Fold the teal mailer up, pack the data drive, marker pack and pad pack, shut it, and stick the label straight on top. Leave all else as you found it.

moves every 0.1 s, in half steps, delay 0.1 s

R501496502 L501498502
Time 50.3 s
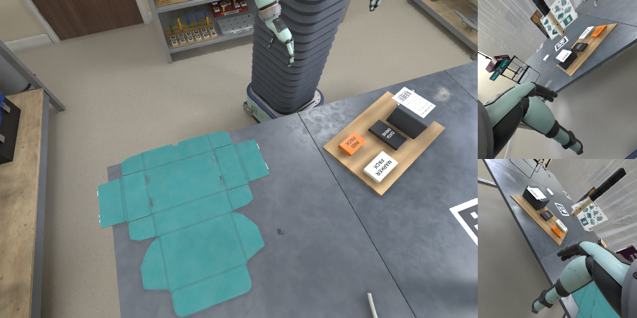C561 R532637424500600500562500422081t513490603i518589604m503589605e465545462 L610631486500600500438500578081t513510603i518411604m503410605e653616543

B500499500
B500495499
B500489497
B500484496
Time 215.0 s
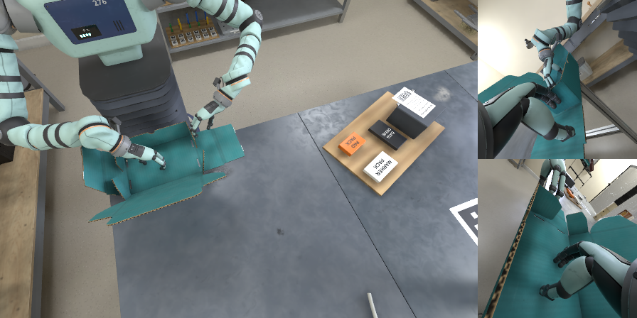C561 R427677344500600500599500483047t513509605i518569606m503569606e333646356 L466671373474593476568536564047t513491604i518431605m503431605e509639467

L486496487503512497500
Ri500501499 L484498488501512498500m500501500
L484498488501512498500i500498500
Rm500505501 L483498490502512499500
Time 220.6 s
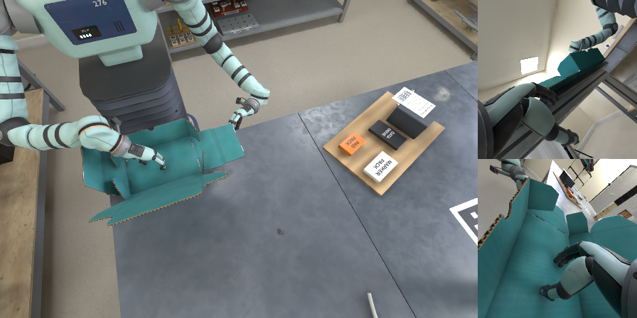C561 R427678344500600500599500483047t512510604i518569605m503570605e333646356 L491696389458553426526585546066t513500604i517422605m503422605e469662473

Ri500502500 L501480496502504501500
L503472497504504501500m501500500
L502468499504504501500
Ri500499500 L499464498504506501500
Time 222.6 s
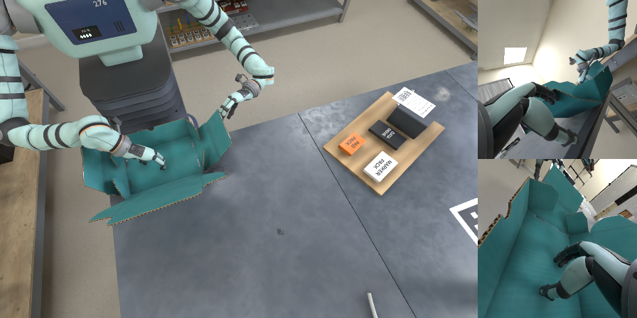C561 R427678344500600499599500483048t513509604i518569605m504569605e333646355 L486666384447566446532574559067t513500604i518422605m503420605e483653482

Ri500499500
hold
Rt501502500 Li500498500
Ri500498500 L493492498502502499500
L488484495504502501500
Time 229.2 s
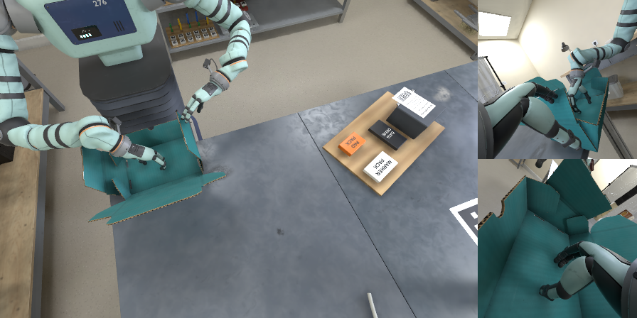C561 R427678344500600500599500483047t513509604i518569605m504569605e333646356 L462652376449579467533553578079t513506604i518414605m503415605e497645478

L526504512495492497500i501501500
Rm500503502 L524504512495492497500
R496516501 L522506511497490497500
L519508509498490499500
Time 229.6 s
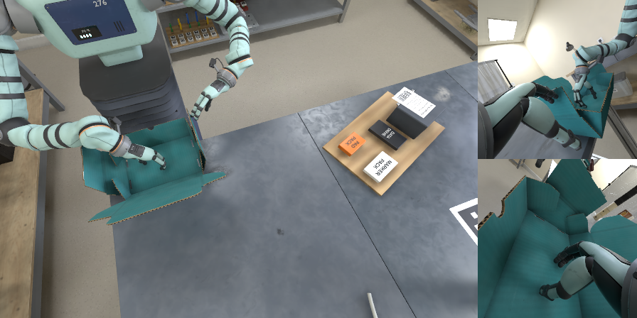C561 R427678344500600499599500483047t513509604i517569605m504569605e333646356 L469654379453578459529557577078t513506604i518415605m503415605e493646484

Rt500503501 L517508510498492499500
Ri501500501 L510504506499494498500i499500500
Ri500501500
Ri500501500m500503501
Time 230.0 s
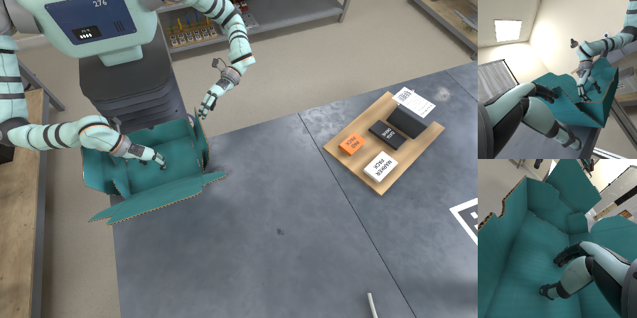C561 R427677344500600499599500483046t513510605i518568605m504570606e333646356 L473655381456578455524558577078t513506604i518416605m503415605e489646488

hold
Rt500502500 L500498500
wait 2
Rm499502501
R498514501t500502499
R498500499502498499500 L502500499
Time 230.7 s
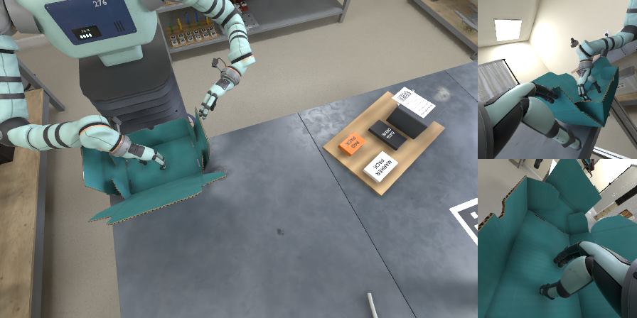C561 R427677344500600499599500483047t513510605i518569605m503570605e333646355 L473656381457578455524558578078t513506604i517416605m503415605e489646488

R498484499502496499500m500502501 L506500500
R498470499500496500500t500499500 L509500504
R496462499500494500500t500498500m500499499 L508498506
R496460499498492501500m500498499 L502498506
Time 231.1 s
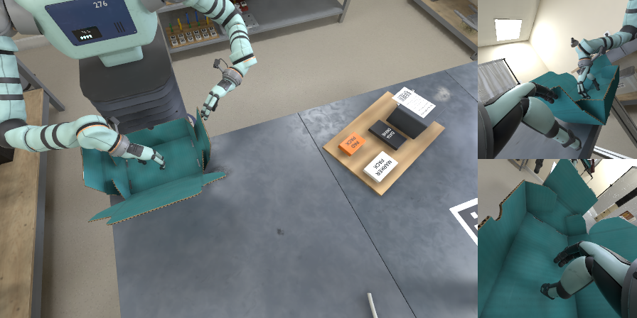C561 R427675344500600500599500486046t513512604i518569605m503571606e333644354 L474656381456578455524558578078t513506604i517416605m503415605e489645488

R496466499498492501500
R496480499498494501500
R498492499
hold
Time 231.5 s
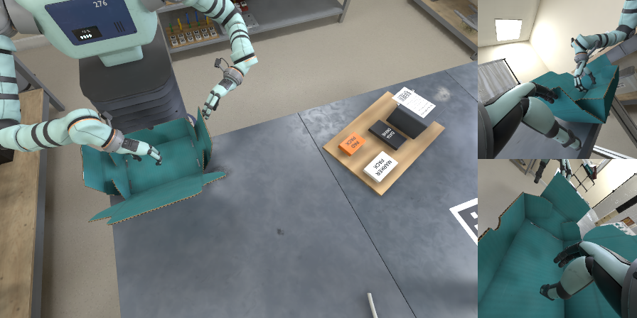C561 R427668343499600498600501491046t513510604i518569605m503570605e333640350 L475656381457578455524558578078t513506604i517416605m503415605e489645489

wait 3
L499498502
hold
hold
R495482497497494503500t500503500i500497500m500497500
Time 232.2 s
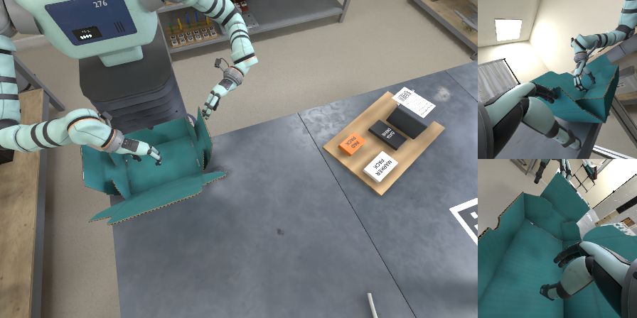C561 R427668343499600498600501491046t513510604i518569605m503570605e333640350 L475656381457578455524558578078t513506604i517416605m503415605e489645489

R492468492495488503500t500505500i500495500m500495500
R487464491492484502500t500505500m500495500
R485464490490484503500t500504500i500495500m500495500
R485466490491484505500t500504500i500496500m500495500
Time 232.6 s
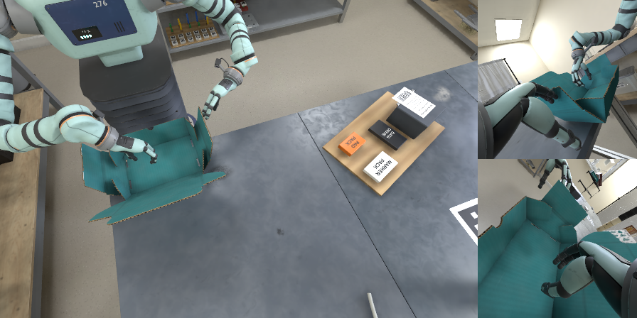C561 R425662341498600493600502501038t513514604i517564605m503565605e332636347 L475656381457578455524558578078t513506604i517416605m503415605e489645489

R484470486491482505500m500499500
R483476484491482505500t501512498i500492498m500496499
R481480482491482505500t500499500i500499500m500499500
R478486479490480503500t500507499i500495499m500496499
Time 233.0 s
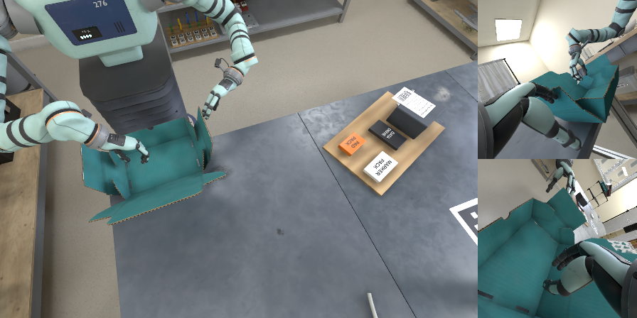C561 R421656337496599485599506514025t513521604i517558605m503561605e331630343 L475656381457578455524558578078t513506604i517416605m503415605e489645489

R473490476490480503500t499496501i500503501m500500501e485492498
R472492474491480505500
R472494472491478505500
R472494474491478505500
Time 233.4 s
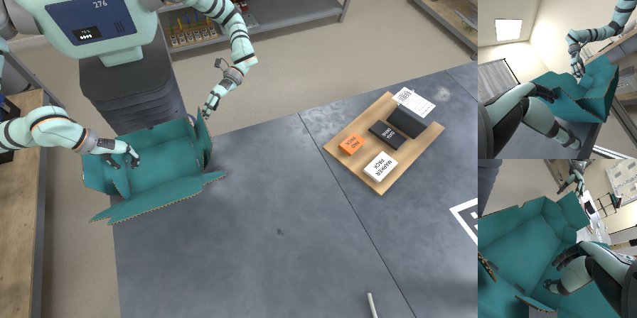C561 R416654331496597477595511529028t513519604i517560605m503560606e327627342 L475656381457578455524558578078t513506604i517416605m503415605e489645489

R473498476491482505500
R475504478493486504500m500500499
R478512481494490502500
R483522484
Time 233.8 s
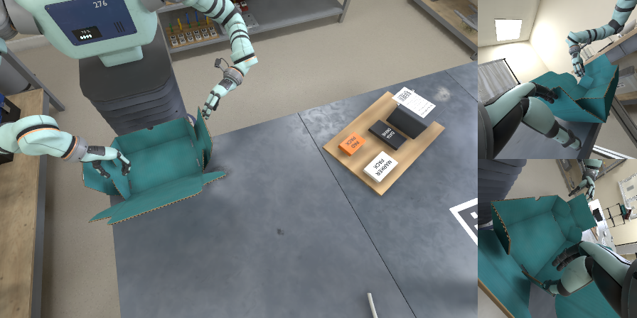C561 R411655325497596471590515540029t512518604i517560605m503560605e324625341 L475656381457578455524558578078t513506604i517416605m503415605e489645489

R489532489
R494534491
R498530492
R499518496
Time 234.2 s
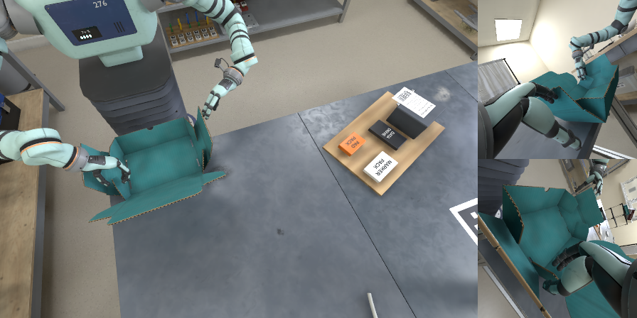C561 R409662322497596471590515541029t512518604i517560605m503560605e322629344 L475656381457578455524558578078t513506604i517416605m503415605e489645489

hold
hold
hold
Rt500505500i500495500m500496500
hold
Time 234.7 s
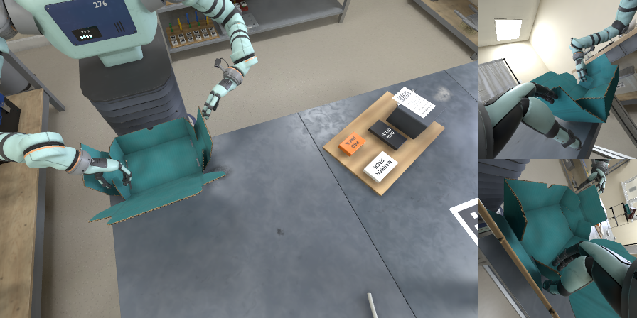C561 R409664322497595470590515541029t512518604i517560605m503560605e322630344 L475656381457578455524558578078t513506604i517416605m503415605e489645489

Rt500505500i500494500m500496500
Rt500504500i500494500m500496500
Rt500504500i500494500m500496500
R498498501t500504500i500494500m500496500
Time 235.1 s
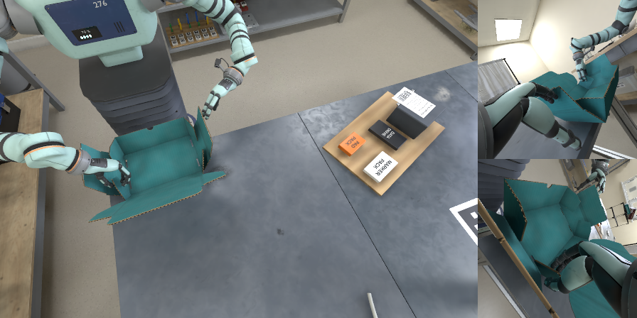C561 R409664322497595470590515541017t513524604i517553606m503555605e322630344 L475656381457578455524558578078t513506604i517416605m503415605e489645489

Rt500504500i500494500m500496500
Rt500504500i500494500m500496500
Rt500504500i500494499m500496500
Rt500504500i500495499m500496500
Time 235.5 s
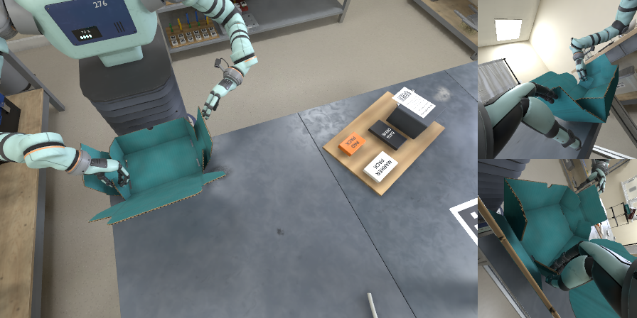C561 R409664322497595470590515541007t513529604i518546606m503550605e322630344 L475656381457578455524558578078t513506604i517416605m503415605e489645489

Rt500505500m500495500
Rt500499500i500499500m500495500
Rm500495500
Rt501508497i500495498m500499499
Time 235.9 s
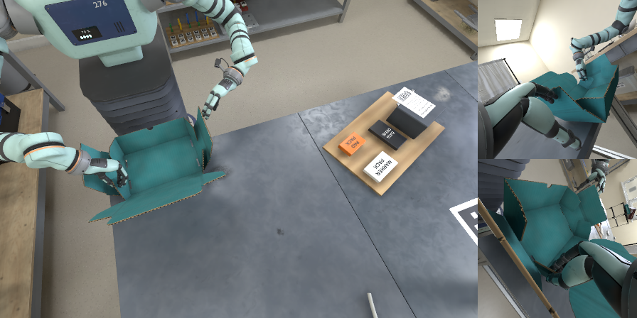C561 R409664322497595470590515541003t513529605i518544606m503546605e322630344 L475656381457578455524558578078t513506604i517416605m503415605e489645489

Rt502523491i499487494m501496497
Rt504533484i498480490m501493495
Rt504533482i497478488m501491495
Ri496478487
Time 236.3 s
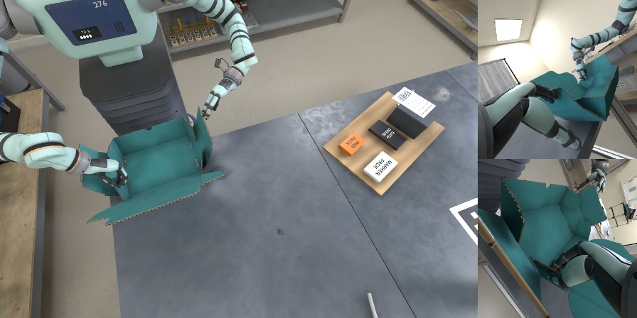C561 R409664322497596471590515541000t513533604i519543605m504544604e322630344 L475656381457578455524558578078t513506604i517416605m503415605e489645489

Ri497477487
hold
hold
R499498504501500502500
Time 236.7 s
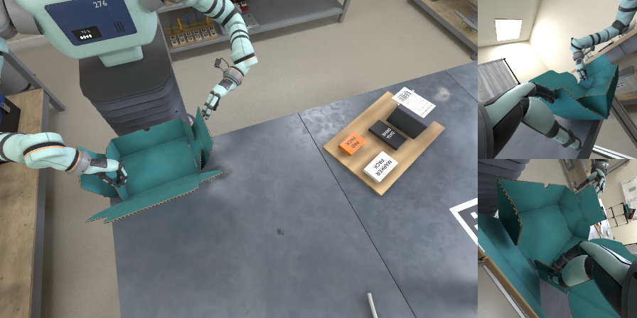C561 R409664322497596471590515541000t513533604i518543605m504544604e322630344 L475656381457578455524558578078t513506604i517416605m503415605e489645489

R498500509499500502500
R497500511499502502500
R497502511499502502500
R497504511499502502500
